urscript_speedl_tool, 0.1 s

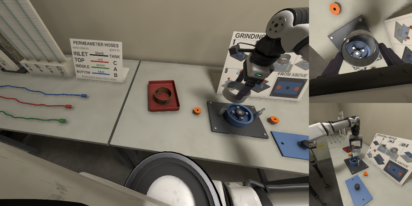R 336 334 339, 0 100 0, 40 0 92, 89. Base. Camera 489, 0 78 62, 100 0 0

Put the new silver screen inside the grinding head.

speedl(in_tool([-0.105, -0.062, 0.058, 0.00, -0.01, -0.37]), a=5)
rq_move(71)
set_base([0.000, 0.000, 0.00])
